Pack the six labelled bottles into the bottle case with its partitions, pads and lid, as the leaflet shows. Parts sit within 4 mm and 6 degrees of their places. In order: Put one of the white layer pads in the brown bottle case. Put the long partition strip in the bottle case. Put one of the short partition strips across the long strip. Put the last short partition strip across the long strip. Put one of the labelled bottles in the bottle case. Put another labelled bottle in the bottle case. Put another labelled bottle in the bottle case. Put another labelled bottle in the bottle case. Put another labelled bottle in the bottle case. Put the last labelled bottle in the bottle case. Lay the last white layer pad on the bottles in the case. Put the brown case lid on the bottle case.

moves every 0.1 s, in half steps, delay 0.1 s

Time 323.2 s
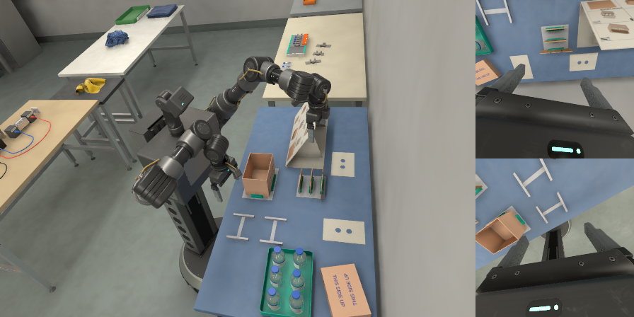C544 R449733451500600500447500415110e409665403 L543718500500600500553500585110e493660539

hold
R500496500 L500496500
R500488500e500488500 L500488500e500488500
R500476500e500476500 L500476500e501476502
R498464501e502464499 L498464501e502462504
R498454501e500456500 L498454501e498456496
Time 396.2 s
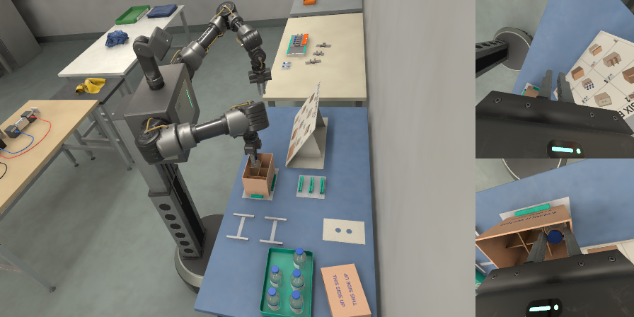C544 R472779534500600499525501597033e483677485 L491735610500600500600500505012e462647660

hold
hold
R500474498
R500448496502500500511
R505430484502502500500
R507434466502504502500
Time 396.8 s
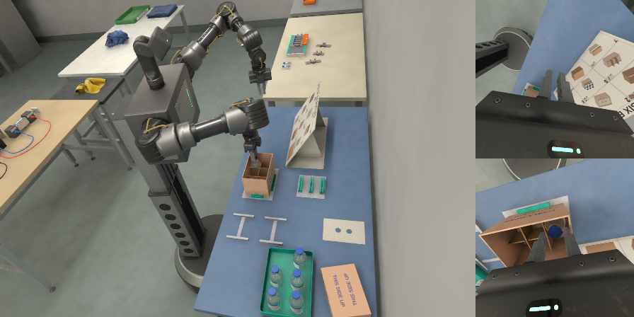C544 R472773534500600499525501597038e483674484 L491735610500600500600500505012e462646660

R519452433502512502500
R528472403500518500500
R535490383500522500500
R535496377500520500500e495486382
R535500377500520502500e489488379
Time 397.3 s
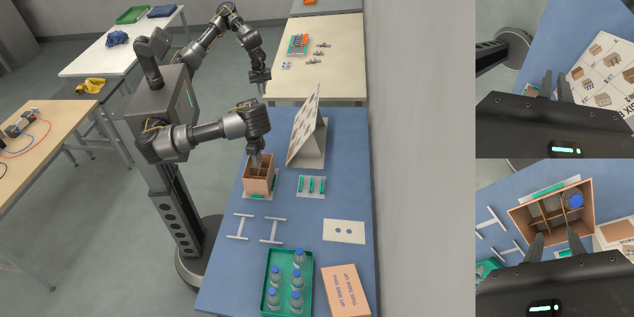C544 R479765512500600500537500593044e484665459 L491735610500600500600500505012e462647660

R535500379500520500500
R535500381500522500500
R533502379498522500500
R535502375498522500500
R535500377500520500500e458494398
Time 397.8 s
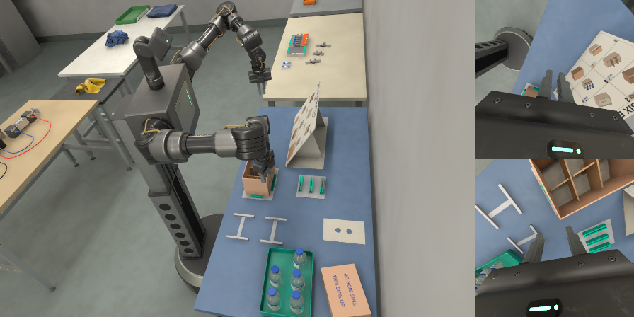C544 R486765486500600500551500586044e479664437 L491735610500600500600500505012e462647660

R533500379500522500500
R533500381500522500500
R535500379500522500500
R537500377500520500500
R535498377498520500500e455496436
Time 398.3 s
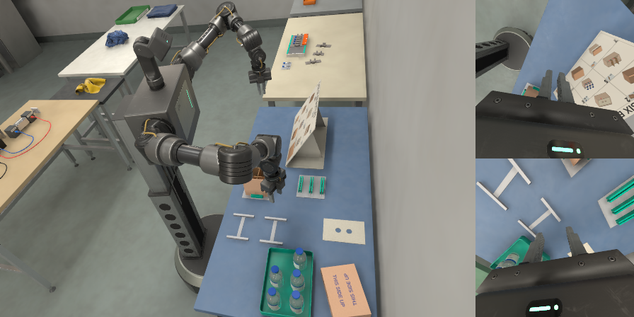C544 R494765457500600501566500576044e468664414 L491735610500600500600500505012e461647660

R533498377498522500500e456496444
R535498379498522500500e458508448
R533498381500522500500e458522450
R535498379500520500500e464518458
R535500377500520498500e473512471
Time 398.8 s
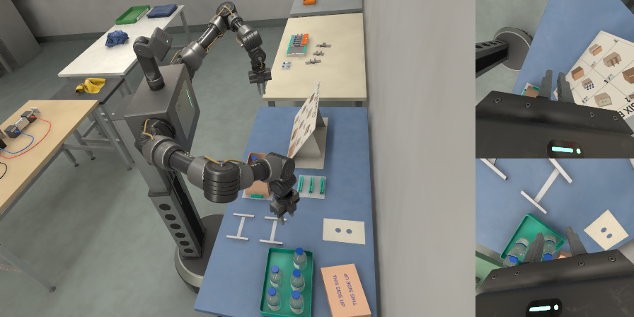C544 R502765429500600501578500563044e458666400 L491735610500600500600500505012e462647660

R535502383498520500500e485510483
R532504395498520500500e491522488
R523516425498514500500e498530494
R514532457
R505540484
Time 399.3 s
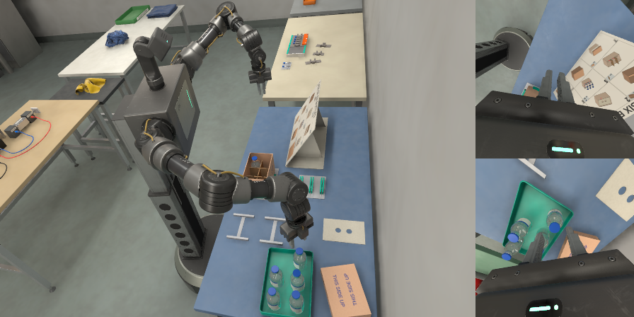C544 R508767405499600500586500552044e454670396 L491735610500600500600500505012e462647660

R502534496
R500518500500502498500
R500506500
hold
hold
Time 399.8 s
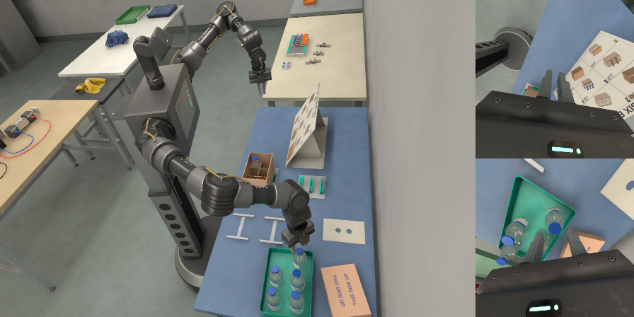C544 R509772404500600500586500551044e455674396 L491735610500600500600500505012e462647660

hold
R500514500
R500528500
R500538500
R500536500
R500530500
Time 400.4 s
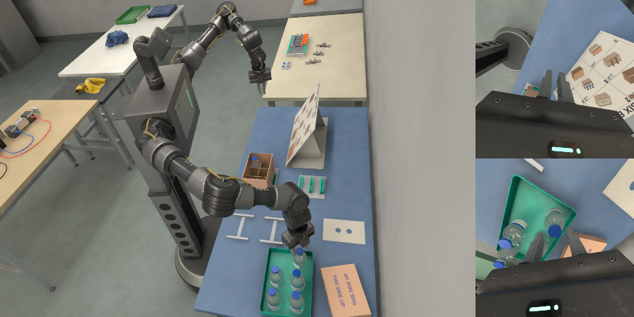C544 R509777404500600500586500551044e456678397 L491735610500600500600500505012e462647660

R500520500
R500510500
hold
hold
R500498500500500500460
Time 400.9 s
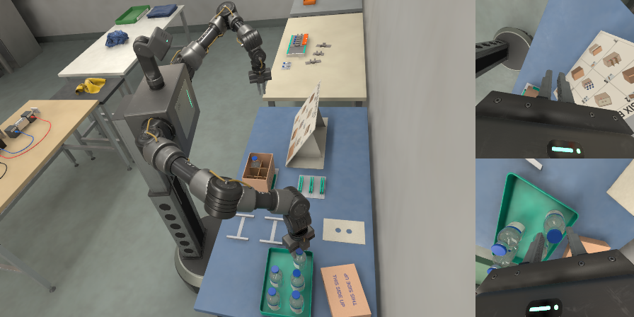C544 R509781404500600500586500551044e456680397 L491735610500600500600500505012e462647660

R500498500500500500460
R500500500500500500460
R500500500500500500462
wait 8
R498476500
R498450502
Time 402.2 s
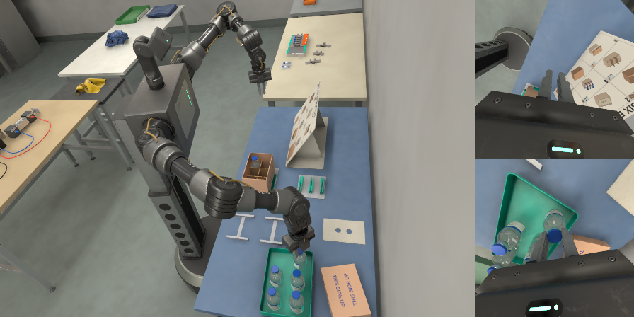C544 R509781404500600500586500551027e456680397 L491735610500600500600500505012e462647660

R498426510
R495422524
R492430554500508500500e496456500
R487444580500516500500e504464508
R482456601500520502500
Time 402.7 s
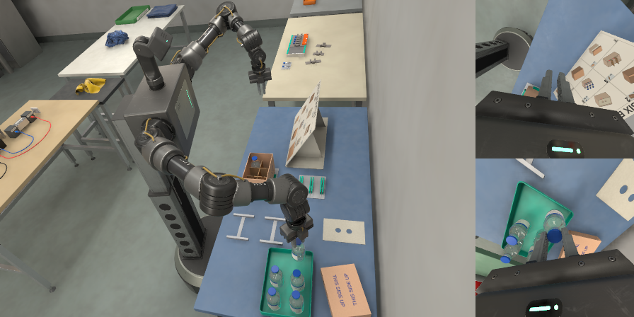C544 R508767408500600500587500549027e454671395 L491735610500600500600500505012e462647660

R479464611500520502500
R479466619500520500500
R477468619500522500500e531480533
R477466621502522500500e536466546
R477466619502522500500e540462554
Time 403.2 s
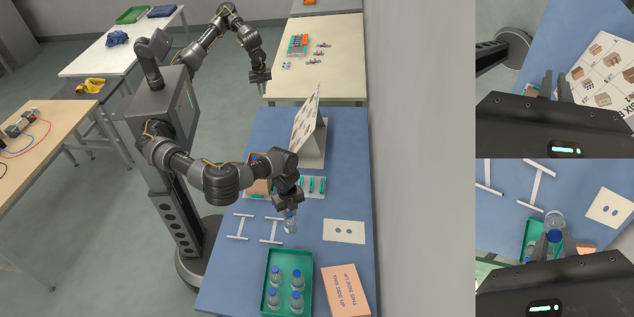C544 R504758433500600499594500534027e458667400 L491735610500600500600500505012e461647660

R477470619500520500500e540470558
R477470617500520502500e541468566
R475470619500520502500e541462576
R475468619502522500500e539462580
R475468617500522500500
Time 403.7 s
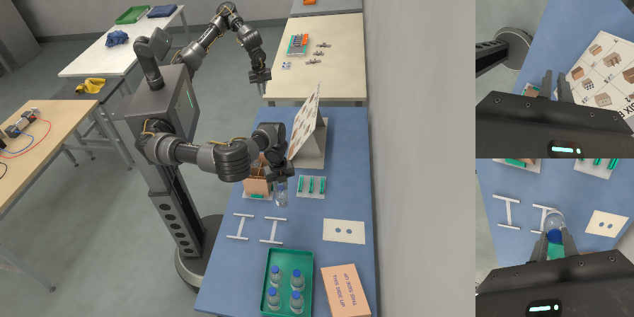C544 R499751461500600500598500518027e468658415 L491735610500600500600500505012e462647660

R477468619502522500500
R477468619500520500500e532470593
R477472619502520500500e526460601
R477474619500522500500e524464607
R475480621500522500500e522480605
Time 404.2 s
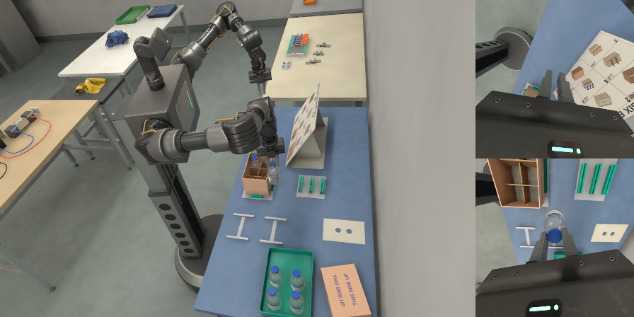C544 R493744489500600500600500501027e476651436 L491735610500600500600500505012e462647660

R475486623500522500500e520496609
R475494621502520500500e514502607
R477498619502520500500e510506608
R479500611500520500500e506508604
R482508587500516500500e503514582
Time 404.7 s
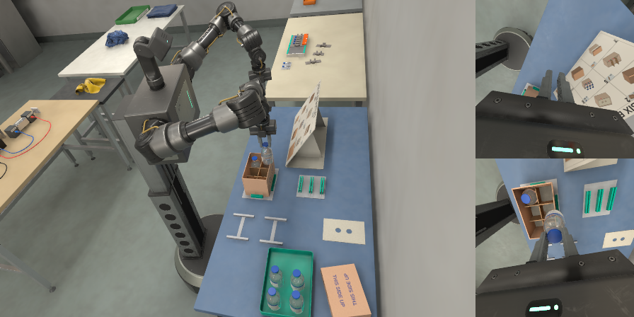C544 R488741517500600500599500483027e480649461 L491735610500600500600500505012e462647660

R488522554e504520554
R495528524502504500500e505522524
R498526506
hold
R500506498
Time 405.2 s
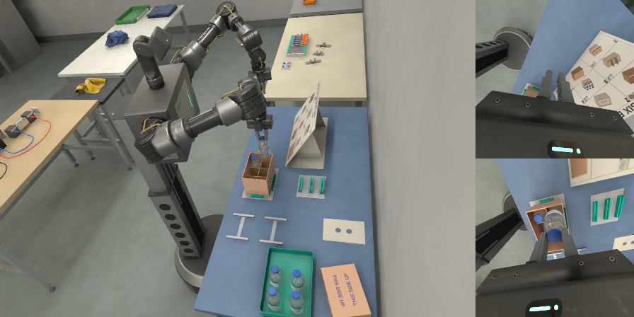C544 R486746530500600500597500475027e481654474 L491735610500600500600500505012e462647660

hold
hold
R498498500
R496500498500500498500
R494504496502500494500
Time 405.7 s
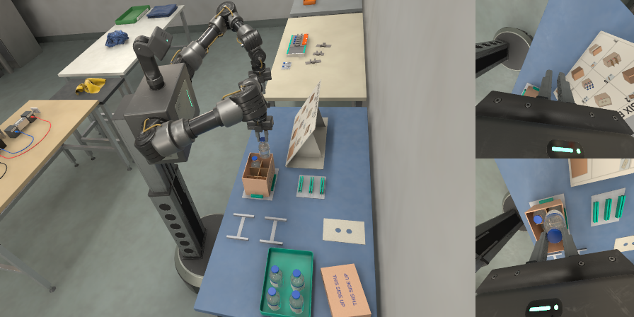C544 R486747530500600500597500476027e481654474 L491735611500600500600500505012e462646660

R492508498504500492500
R490510498504500492500
R494516500502500494500
R498526498502500496500
R504536502
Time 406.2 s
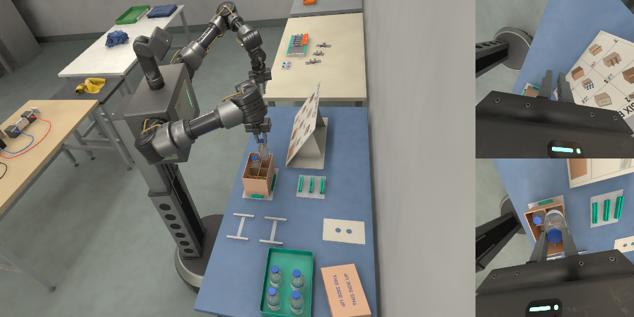C544 R484750530505600502597495475027e482656472 L491735610500600500600500505012e462646660

R510544504
R510546504
R506542502
R502536502500500498500
R502534502498500500500
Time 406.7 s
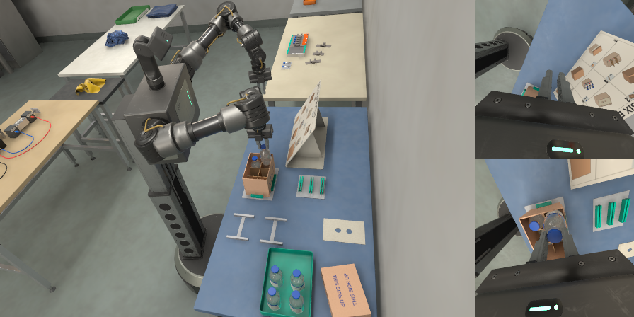C544 R486760530505600502597496475027e483664474 L491735610500600500600500505012e462646660

R502532502498500502500
R504530502496500508500
R502522500
R500510500498500504500
hold
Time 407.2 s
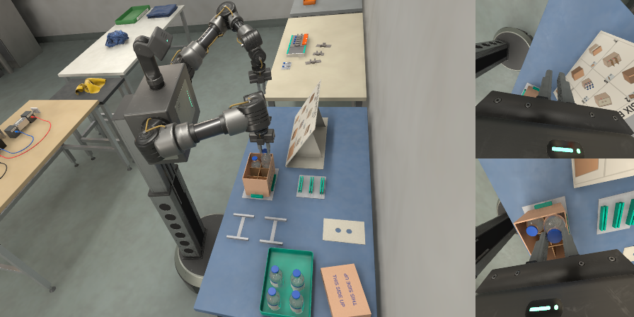C544 R486767531501600500597499475027e484669477 L491735610500600500600500505012e462646660

hold
hold
R500520500
R500542500e500526510
R500556500
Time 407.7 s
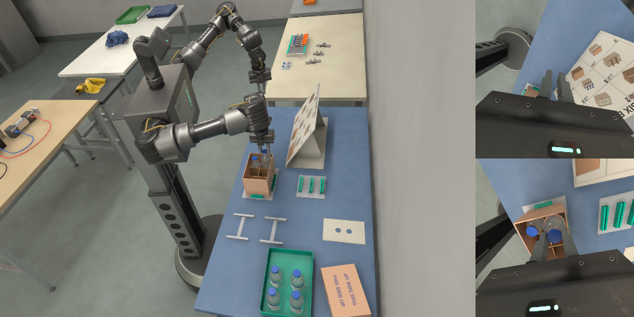C544 R486767531501600500597499475027e484670477 L491735610500600500600500505012e462646660

R500550500
R500540500
R498530498
R500516500500500500500
R500506500500500500514
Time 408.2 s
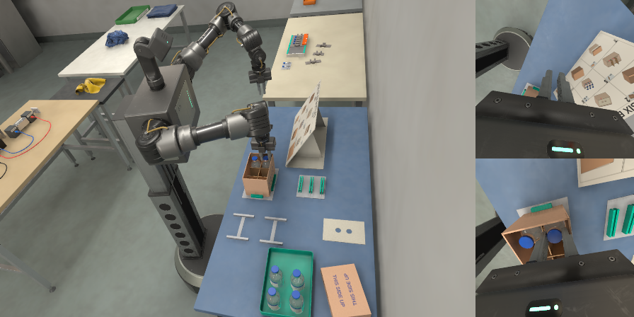C544 R486779531501600500597499475027e484678479 L491735610500600500600500505012e461647660

R500502500500500500506
hold
hold
hold
hold
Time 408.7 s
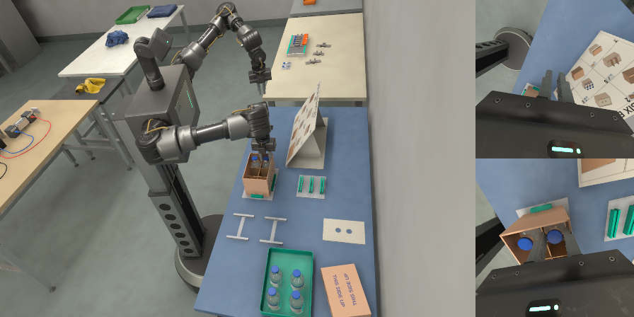C544 R486779531501600500597499475033e484678479 L491735610500600500600500505012e461647660

R498474498
R498450496500500502511
R499432482500498502500
R499436464500496502500e502444460
R499452430500490500500
R500472402500484500500
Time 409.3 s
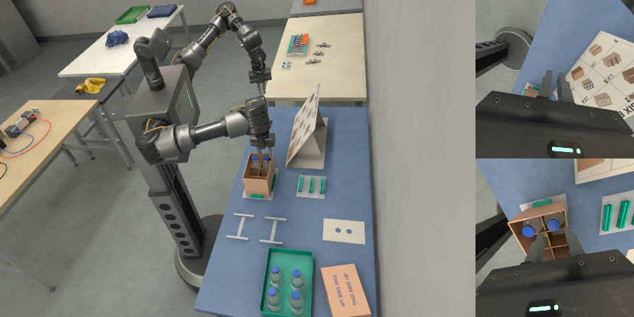C544 R486768527500600500597500477044e484668471 L491735611500600500600500505012e462646660

R499490382500480500500
R503494378500480500500
R501498376500480502500e483482387
R499500376500482502500
R497500376500482500500
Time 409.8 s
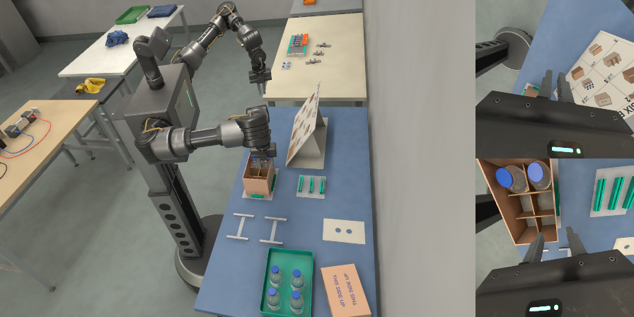C544 R486765502500600500600500491044e483665450 L491735610500600500600500505012e462647660

R497498378498482500500
R499500376498480500500
R501498378500480500500e452488396
R499500376500480500500
R497500378500480500500e438504395
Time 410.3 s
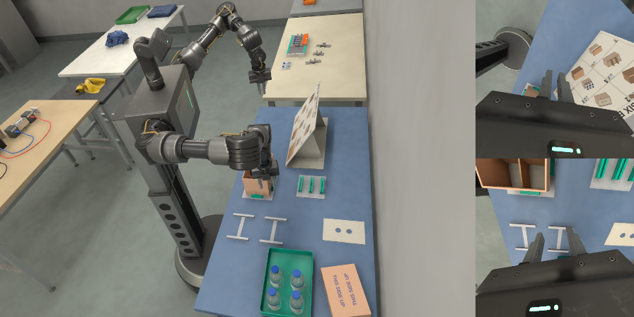C544 R486765473500600500600500507044e473663423 L491735610500600500600500505012e461647660

R497502378498482500500e432520397
R499500378498482500500
R499500376500480500500e424518411
R499498378500480500500e421520417
R499500374500480500500e421518427
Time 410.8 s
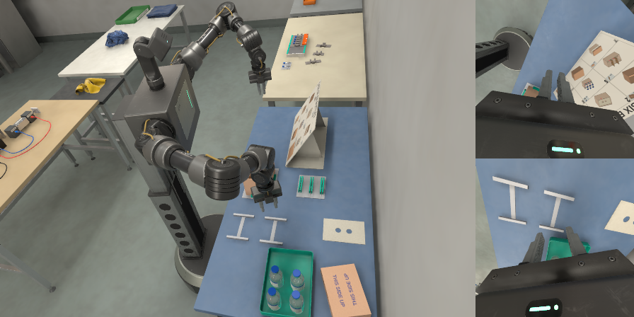C544 R485765444500600500597500522044e457665400 L491735610500600500600500505012e461647660

R501500376498482500500
R499500376498480500500
R501498378498480500500
R499500380500480500500
R501500380500482500500
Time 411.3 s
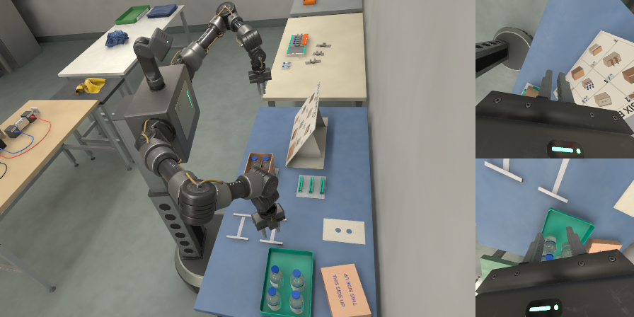C544 R485765412500600500592500539044e437668384 L491735610500600500600500505012e461647660

R501500384500482500500
R500504394498484500500
R499518424498488500500
R500532460
R501536486
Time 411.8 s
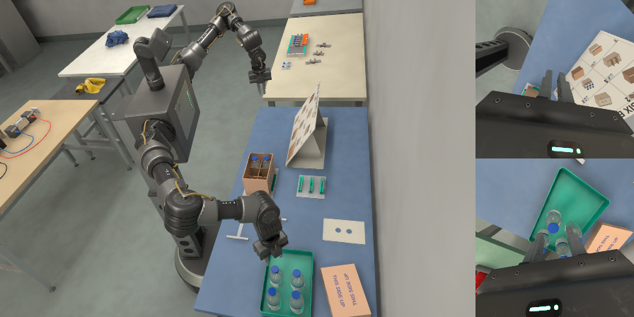C544 R484767389499600500586500550044e431671380 L491735610500600500600500505012e461647660

R502528498500498498500e500524498
R500516500
hold
R498502500
hold
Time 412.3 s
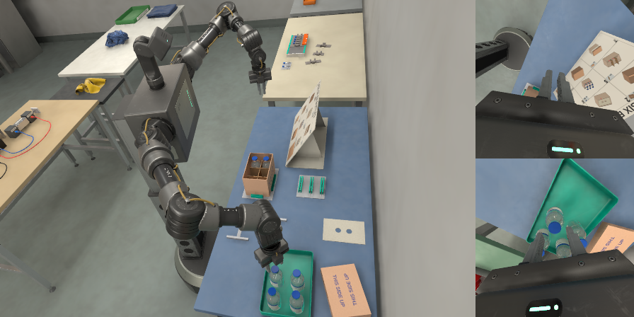C544 R484772388500600500586500551044e431674380 L491735610500600500600500505012e462647660

hold
hold
R502514500
R502528500
R500538500
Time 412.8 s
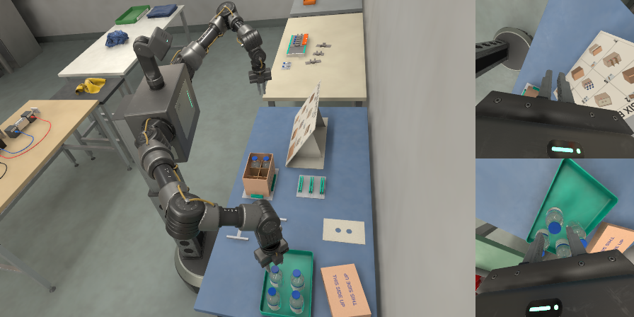C544 R485773388500600500586500551044e432675380 L491735610500600500600500505012e462647660

R500538500
R500530500
R500522502
hold
hold
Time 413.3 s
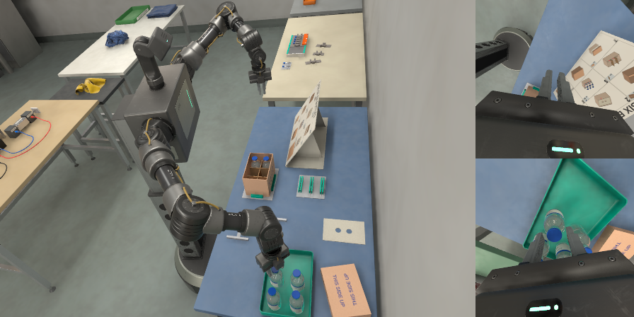C544 R485781388500600500586500551044e433678381 L491735610500600500600500505012e462647660

hold
R500500500500500500460
R500500500500500500460
R500500500500500500460
hold
R498500500500500500472
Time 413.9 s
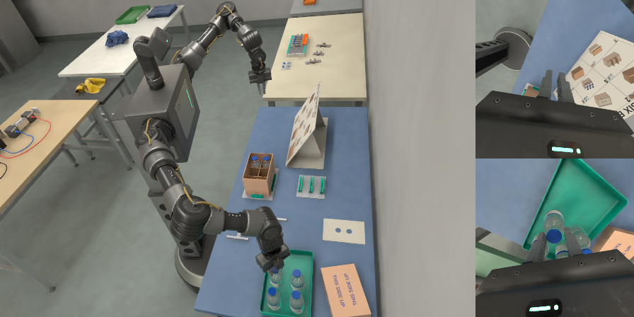C544 R485781388500600500586500551029e433678381 L491735610500600500600500505012e462647660

hold
hold
hold
R500474500
R500448502
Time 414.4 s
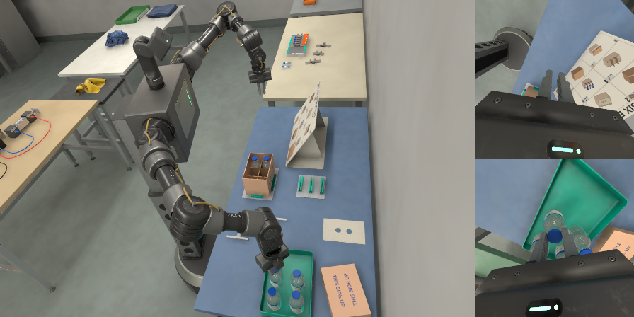C544 R485781388501600500586499551027e433678381 L491735610500600500600500505012e462647660

R501428512
R495426528500498500500
R490436558500490500500
R484446585500482500500e506470506
R482462607500478502500
